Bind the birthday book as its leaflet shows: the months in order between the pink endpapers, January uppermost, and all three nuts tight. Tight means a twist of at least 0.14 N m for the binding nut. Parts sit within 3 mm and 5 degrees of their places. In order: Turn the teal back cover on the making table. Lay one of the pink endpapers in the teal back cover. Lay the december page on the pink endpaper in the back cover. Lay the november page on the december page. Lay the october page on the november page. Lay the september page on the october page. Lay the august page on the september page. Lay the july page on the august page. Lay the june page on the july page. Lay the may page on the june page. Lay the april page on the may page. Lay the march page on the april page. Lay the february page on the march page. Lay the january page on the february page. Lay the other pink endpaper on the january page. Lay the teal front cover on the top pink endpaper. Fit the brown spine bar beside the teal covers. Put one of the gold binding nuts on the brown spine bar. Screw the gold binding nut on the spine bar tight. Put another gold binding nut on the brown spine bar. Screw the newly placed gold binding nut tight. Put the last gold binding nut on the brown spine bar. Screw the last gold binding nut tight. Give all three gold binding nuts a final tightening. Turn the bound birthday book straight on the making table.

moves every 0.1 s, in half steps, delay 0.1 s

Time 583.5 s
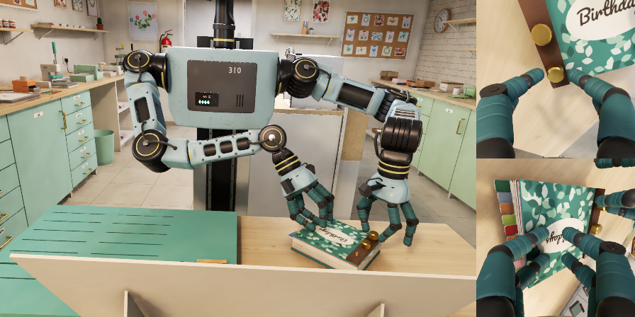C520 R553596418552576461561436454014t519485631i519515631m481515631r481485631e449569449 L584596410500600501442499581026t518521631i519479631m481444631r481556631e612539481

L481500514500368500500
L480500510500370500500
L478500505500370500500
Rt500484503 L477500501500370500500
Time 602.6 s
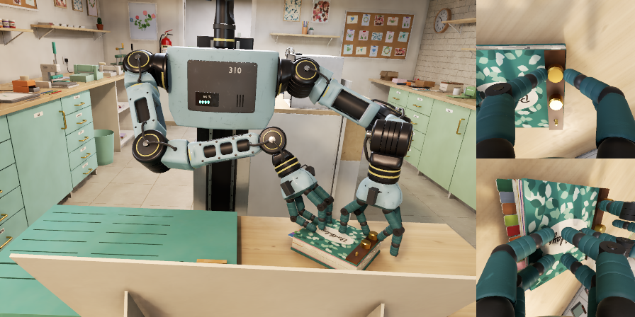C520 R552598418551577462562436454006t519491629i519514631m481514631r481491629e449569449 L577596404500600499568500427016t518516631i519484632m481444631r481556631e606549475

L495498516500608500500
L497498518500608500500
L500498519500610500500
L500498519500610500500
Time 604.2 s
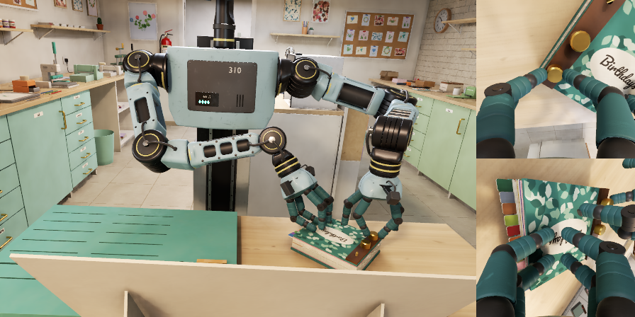C520 R552598418551577462562436454006t519491629i519514631m481514631r481491629e449569449 L581596412499600501401499512016t518515631i519483632m481444631r481556631e612539482

L513500490500610500500
L511500488500608500500
L508500487499608498500
L506500486499608498500
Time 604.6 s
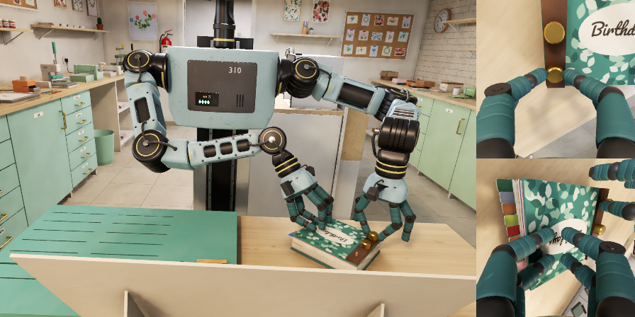C520 R552598418551577462562436454006t519491629i519514631m481514631r481491629e449569449 L583596411500600501432499574016t518515631i519483632m481444631r481556631e612539481

L505498484500608500500
L503498484500600500500
L502498485498588501500
L498498488498570501500
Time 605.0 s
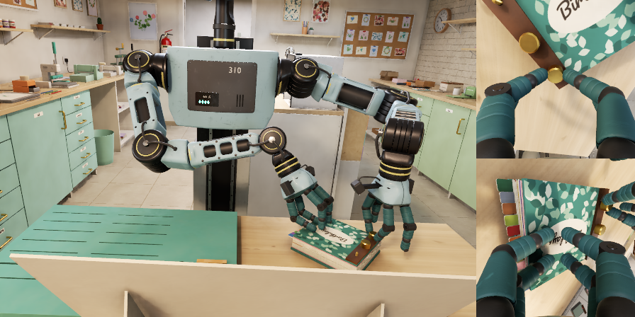C520 R552598418551577462562436454006t519491629i519514631m481514631r481491629e449569449 L585596409501600501487499599016t518515631i519484631m481444631r481556631e612539479

L500498492500554500500
L498500494500534500500
hold
hold
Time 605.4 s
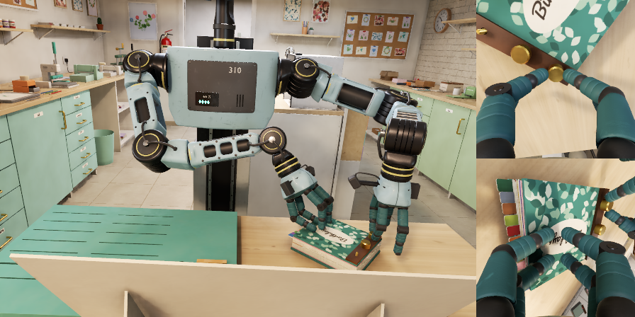C520 R552598418551577462562436454006t519491629i519514631m481514631r481491629e449569449 L585596407500600501522499598015t518516631i519484631m481444631r481556631e611540478

hold
hold
Lt500506500i500496500
Li500497499
Lt500505499
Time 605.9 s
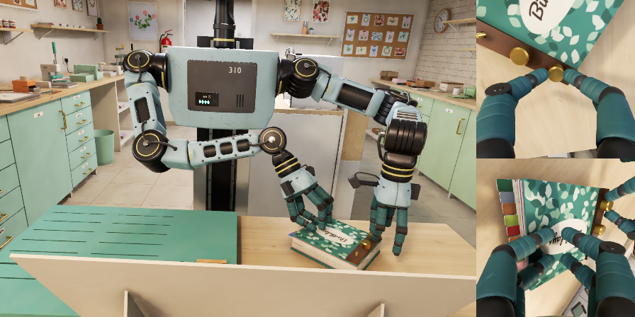C520 R552598418551577462562436454006t519491629i519514631m481514631r481491629e449569449 L585596407500600501525499597016t518516631i519484631m481444631r481556631e611540478

Lt500503500i500496500
L499498503t500501500i500497500
Lt500499500
Lt500499500
hold
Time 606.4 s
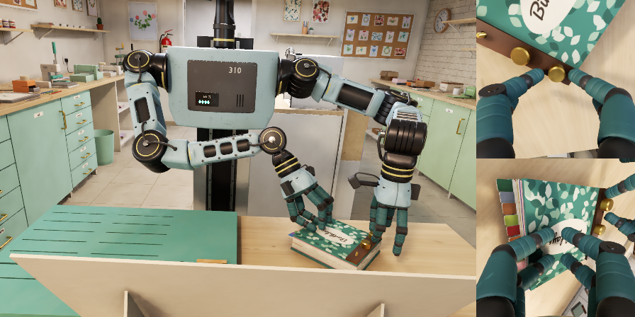C520 R552598418551577462562436454006t519491629i519514631m481514631r481491629e449569449 L585596407500600500524499597026t518521631i519479631m481444631r481556631e611540478

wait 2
L499498504500484500500
L500498506499464498500
L499498511499440498500
L498498513500422500500
L497498518500402500500
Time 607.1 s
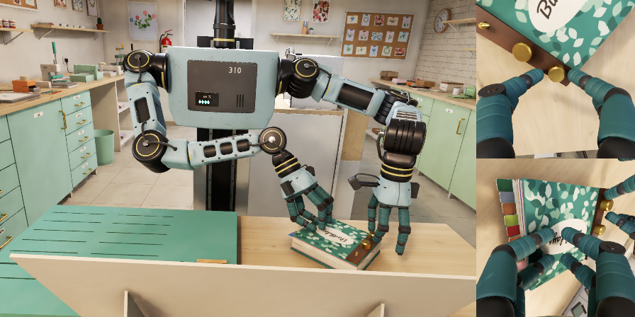C520 R552598418551577462562436454006t519491629i519514631m481514631r481491629e449569449 L585596407501600500513500599026t518521631i519479631m481444631r481556631e611540478

L493498519500386500500
L489498520500376500500
L487498519500370500500
L484500517500370500500
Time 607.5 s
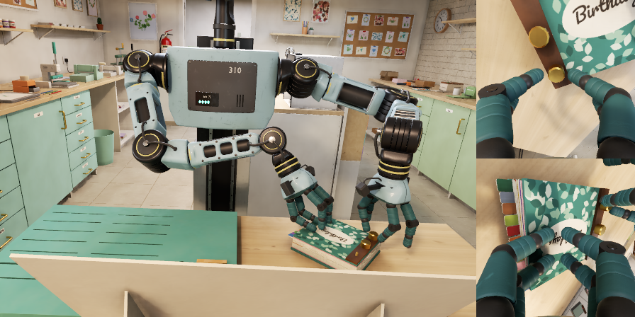C520 R552598418551577462562436454006t519491629i519514631m481514631r481491629e449569449 L584596410501600501450500586026t518521631i519479631m481444631r481556631e612539480

L481500514500368500500
L480498508500370500500
L478498505500368500500
L479498500500370500500
